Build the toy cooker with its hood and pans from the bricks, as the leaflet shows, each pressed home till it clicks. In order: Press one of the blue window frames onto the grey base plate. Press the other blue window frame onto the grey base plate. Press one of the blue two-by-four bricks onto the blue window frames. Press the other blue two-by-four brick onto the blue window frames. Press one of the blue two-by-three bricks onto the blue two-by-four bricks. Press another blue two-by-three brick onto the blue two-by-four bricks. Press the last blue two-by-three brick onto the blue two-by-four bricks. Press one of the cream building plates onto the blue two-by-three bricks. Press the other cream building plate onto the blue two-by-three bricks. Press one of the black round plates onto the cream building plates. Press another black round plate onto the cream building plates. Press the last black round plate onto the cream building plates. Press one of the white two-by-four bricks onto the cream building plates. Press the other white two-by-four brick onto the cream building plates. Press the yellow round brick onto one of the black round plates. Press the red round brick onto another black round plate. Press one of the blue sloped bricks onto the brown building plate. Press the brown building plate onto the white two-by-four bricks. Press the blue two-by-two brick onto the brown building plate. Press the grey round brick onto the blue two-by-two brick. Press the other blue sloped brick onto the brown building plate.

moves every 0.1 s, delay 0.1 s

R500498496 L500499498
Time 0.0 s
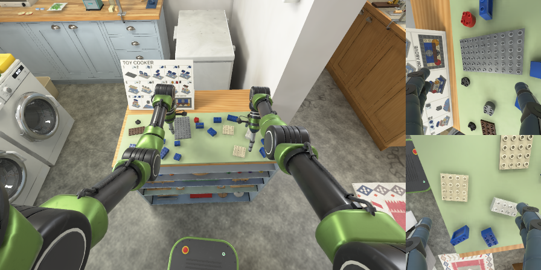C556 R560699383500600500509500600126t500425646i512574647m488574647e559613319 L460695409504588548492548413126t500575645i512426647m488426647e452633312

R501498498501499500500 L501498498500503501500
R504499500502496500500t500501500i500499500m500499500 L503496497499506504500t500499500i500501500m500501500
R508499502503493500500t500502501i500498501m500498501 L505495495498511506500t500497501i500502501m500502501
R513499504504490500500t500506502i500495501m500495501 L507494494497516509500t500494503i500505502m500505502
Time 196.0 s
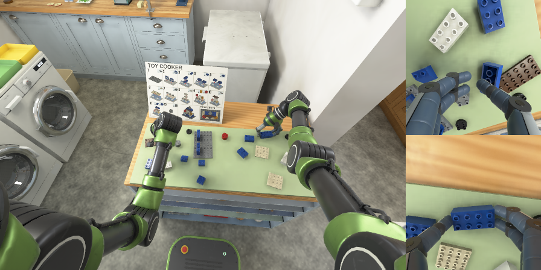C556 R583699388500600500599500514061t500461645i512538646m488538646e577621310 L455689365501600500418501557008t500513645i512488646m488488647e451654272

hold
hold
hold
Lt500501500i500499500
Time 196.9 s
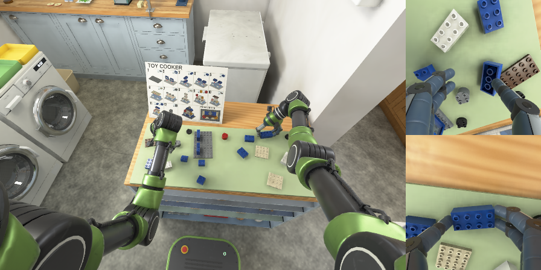C556 R583699388500600500599500514061t500461645i512538646m488538646e577621310 L455689365501600500418501557092t500556651i512445652m488449652e451654272

hold
hold
hold
Lt500497500i500503500m500503500
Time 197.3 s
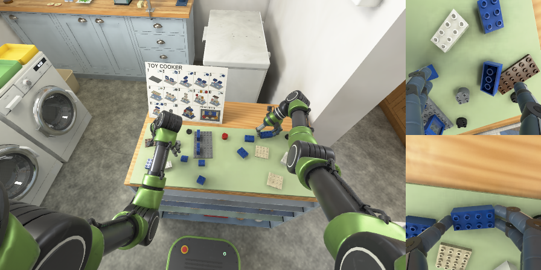C556 R583699388500600500599500514061t500461645i512538646m488538646e577621310 L455689365501600500418501557126t500574646i512427647m488427647e451654272

Lt500489500i500512500m500511500
Lt500489500m500511500
Lt500490499i500510499m500510499
Lt500490499i500510499m500510499
Lt500489500i500511500m500511500
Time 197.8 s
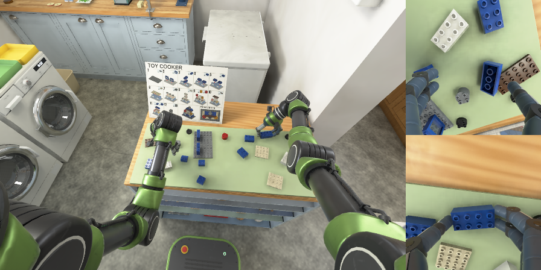C556 R583699388500600500599500514061t500461645i512538646m488538646e577621310 L455689365501600500418501557103t500561646i512441647m488441647e451654272

Lt500488500i500512500m500512500
Lt500488498i500512497m500512497
Lt500488494i500512493m500512493
Lt500487487i500513486m500513486
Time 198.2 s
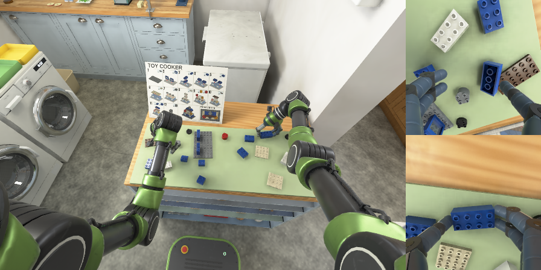C556 R583699388500600500599500514061t500461645i512538646m488538646e577621310 L455689365501600500418501557073t500546644i512456645m488456645e451654272

Lt500487486i500512487m500512487
Lt500497499i500501500m500501500
Lt500496499i500502500m500502500
Lt500500499i500499500m500499500
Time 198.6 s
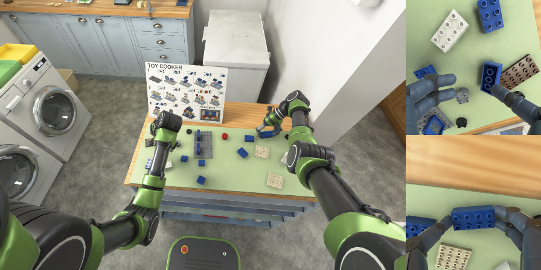C556 R583699388500600500599500514061t500461645i512538646m488538646e577621310 L455689365501600500418501557049t500534633i512468634m488468634e451654272

Lt500497497i500503497m500503497
Lt500496497i500503497m500503497
Lt500494498i500504498m500505498
Lt500495497i500504498
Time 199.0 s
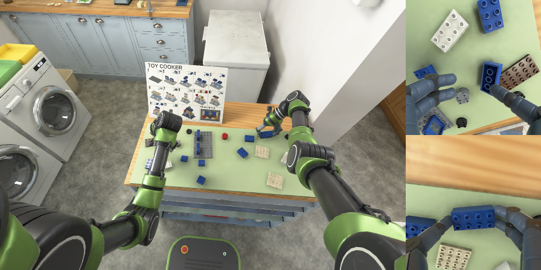C556 R583699388500600500599500514061t500461645i512538646m488538646e577621310 L455689365501600500418501557044t500530632i512470633m488470633e451654272

Lt500501498i500500498m500500498
Lt500503499
Lm500498499
Lt500502500
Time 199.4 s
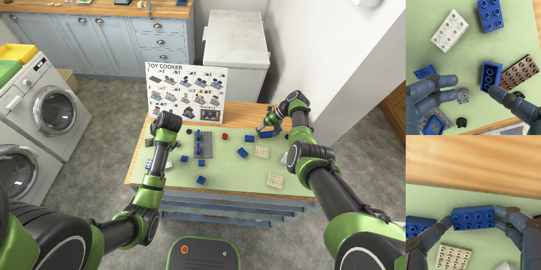C556 R583699388500600500599500514061t500461645i512538646m488538646e577621310 L455689365501600500418501557043t500531629i512470630m488470631e451654272

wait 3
R499499499
R499498498
hold
R499497498
hold
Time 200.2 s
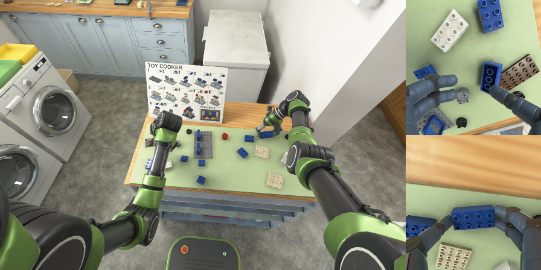C556 R583699388500600500599500514061t500461646i512539646m488538646e577622310 L455689364501600500418501557044t500531629i512470630m488470631e451654272

hold
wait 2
R500499498
R501499498
R502499497
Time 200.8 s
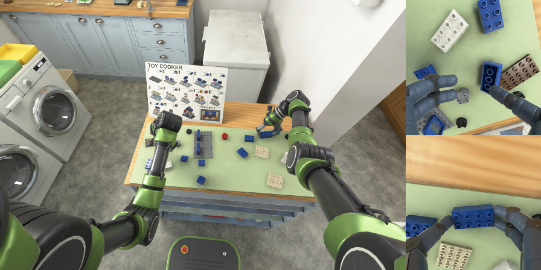C556 R583698388500600500599500514061t500461646i512538646m488538646e577622310 L455689365501600500418501557044t500531629i512470630m488470631e451654272

R503500497
R503500496 L500499499
hold
R502499497
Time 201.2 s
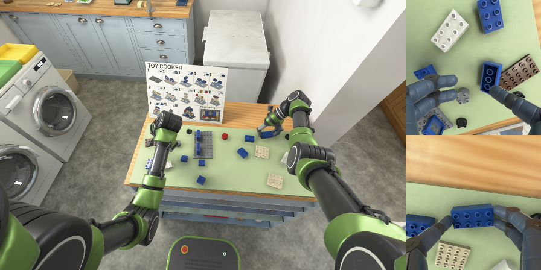C556 R584698387500600500599500514060t500460645i512538646m488538646e577622309 L455689364501600500418501557044t500531629i512470630m488470631e451654272

hold
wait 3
Rt500500499i500501500m500501500
Rt500497500i500504500m500504500
Rt500495500i500505500m500505500
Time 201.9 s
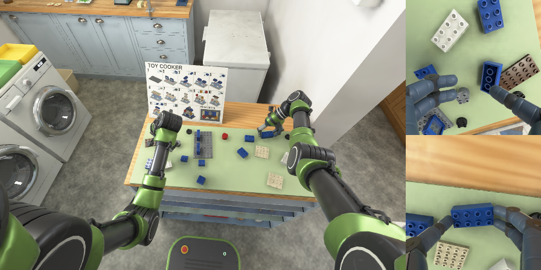C556 R585698387500600500599500514062t500460645i512539646m488539646e577622309 L455689365501600500418501557044t500531629i512470630m488470631e451654272

Ri500505500m500505500
hold
R499499498
hold
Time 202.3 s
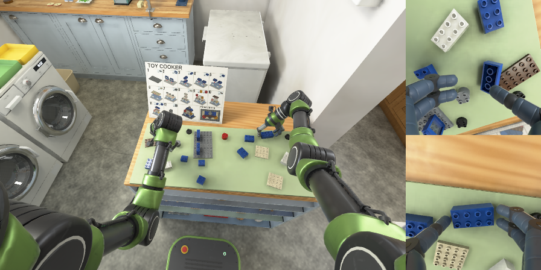C556 R585698387500600500599500514071t500456645i512544646m488544646e577622309 L455689364501600500418501557044t500531629i512470630m488470631e451654272

hold
R499497499
R499494499
R499489500
R499485499
R500487499
